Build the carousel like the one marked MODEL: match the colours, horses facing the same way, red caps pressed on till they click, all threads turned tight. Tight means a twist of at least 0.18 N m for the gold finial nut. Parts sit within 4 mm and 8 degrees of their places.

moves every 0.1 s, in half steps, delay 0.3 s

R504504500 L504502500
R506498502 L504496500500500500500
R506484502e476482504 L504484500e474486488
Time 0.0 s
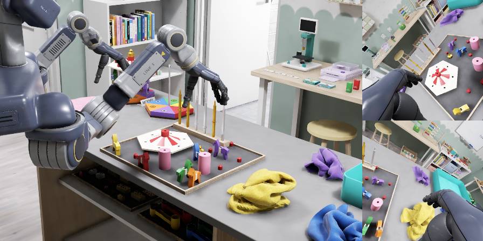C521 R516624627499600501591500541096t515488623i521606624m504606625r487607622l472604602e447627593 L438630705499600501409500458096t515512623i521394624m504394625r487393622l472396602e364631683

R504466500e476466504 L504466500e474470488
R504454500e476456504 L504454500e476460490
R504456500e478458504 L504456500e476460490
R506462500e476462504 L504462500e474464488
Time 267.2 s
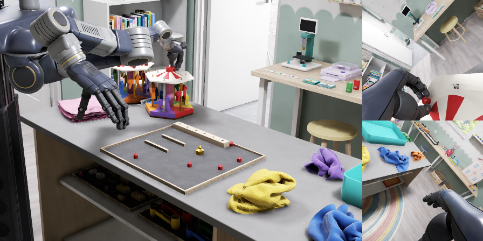C521 R453605537502600500593498463096t515488623i521606624m504606625r487607622l472604602e473579601 L492654838488597519442509419015t515468625i524439626m506436626r490458558l478459553e420628774

L504482498t500504500i500496500m500498500r500500502l500502503
L502458494m500497500r500500502l500500503
L498442474500504500500r500500502l500500503
L493436452500506498500
L487450426498508498500r500500502l501501502e442508507
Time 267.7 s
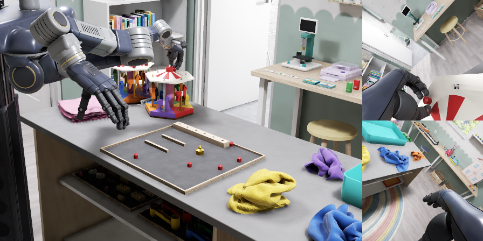C521 R453605537502600500593498463096t515488623i521606624m504606625r487607622l472604602e473579601 L492652838488597519442509419019t514470625i524436626m506436625r490459561l479461556e420627775

L483474408496508498500e436522501
L481502400496510498500r500500502l500500501
L481522400496510498500
L481532400496510498500
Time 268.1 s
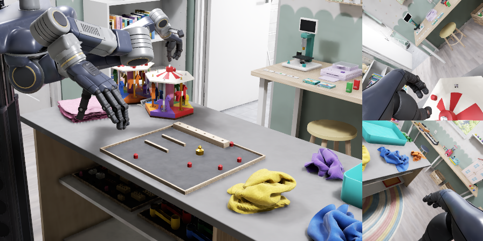C521 R453605537502600500593498463096t515488623i521606624m504606625r487607622l472604602e473579601 L490639828490598520439510421023t514472625i524434626m506434625r490459564l479461559e416626776

L481536400494510498500r500501501e442552471
L481536400494510498500e444548469
L481536400496512498500e448550465
L481536400496510498500e452552459
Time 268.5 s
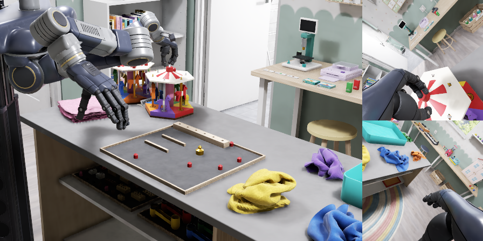C521 R453605537502600500593498463096t515488623i521606624m504606625r487607622l472604602e473580601 L485641806494598519433510426023t514473625i524434626m506434625r490459565l479461560e409636772

L481536400494510500500e454550455
L483536400494510500500e459548454
L481536402496510498500e457548450
L481536402496510498500e455546443
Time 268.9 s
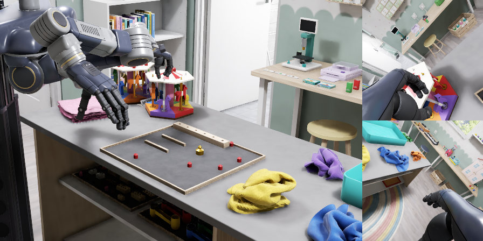C521 R453605537502600500593498463096t515488623i521606624m504606625r487607622l472604602e473580601 L480649783498599517428510431023t514473625i524434626m506434625r491460566l479461560e403646765

L483534400496510498500e457544440
L485534402496512500500e457540436
L485532404494512500500e457536438
L487528402494510498500e454518461
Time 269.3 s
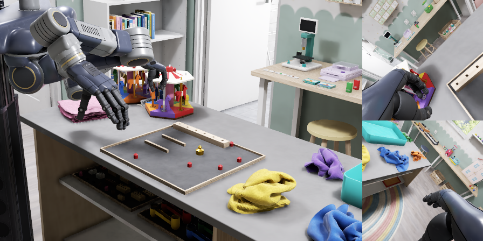C521 R453605537502600500593498463096t515488623i521606624m504606625r487607622l472604602e473580601 L475656761501599514423510437023t514473625i524434626m506434625r491460566l479461560e399656756

L487530400496510498500e458490506
L485532400496510498500e474468544
L481534404494510500500e501460562
L481534404494510500500e531460560
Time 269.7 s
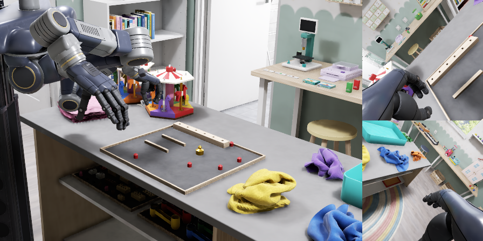C521 R453605537502600500593498463096t515488623i521606624m504606625r487607622l472604602e473579601 L470663739504599511418510444023t514473625i524434626m506434625r491460566l479461560e395662745

L483534404496510500500e550476537
L485532404498510498500
L485534404496510498500
L485542412496510500500
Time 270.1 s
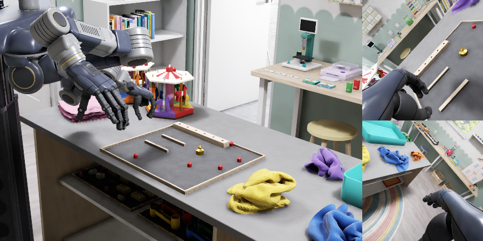C521 R453605537502600500593498463096t515488623i521606624m504606625r487607622l472604602e473580601 L465670716506599508414509450023t514473625i524434626m506434625r491460566l479461560e399658753

L487552426498510500500
L495554454
L500550480498502500500
L502532492
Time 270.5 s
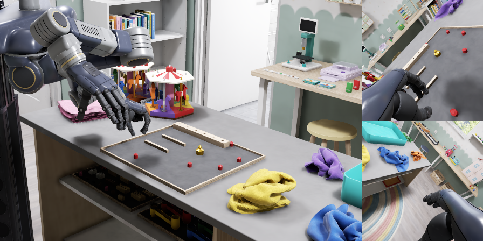C521 R453605536502600500593498463096t515488623i521606624m504606625r487607622l472604602e473580601 L461678695508600505411509456023t514473625i524434626m506434625r491460566l479461560e408662747

L504512498
hold
hold
hold
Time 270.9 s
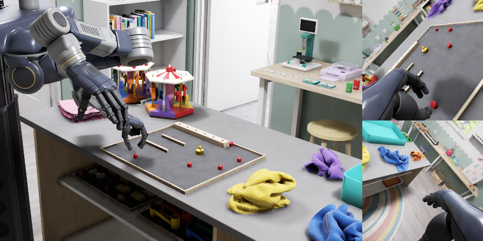C521 R453605537502600500593498463096t515488623i521606624m504606625r487607622l472604602e473579601 L459688689508600504410509458023t514473625i524434626m506434625r491460566l479461560e410661747

hold
L506520498
L506538496500502500500t501494500i500505500m500504500
L504540496t501493500i500506500m500505500
L504534498i500506500m500505500e502490516
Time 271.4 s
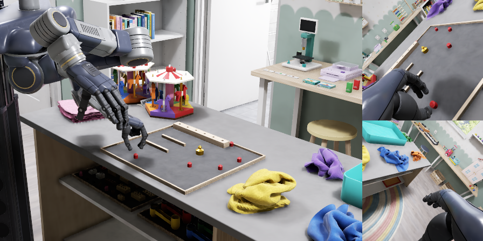C521 R453605536502600500593498463096t515488623i521606624m504606625r487607622l472604602e473579601 L459688689508600504410509458023t514473625i524434626m506434625r491460566l479461560e410661747

L504522500t500494500i499506500m500505500
Lt500494500i499506500m500505500
Lt500498499i500503499m500501499
Lt500495498i499503499m500502499r500500499l500500499
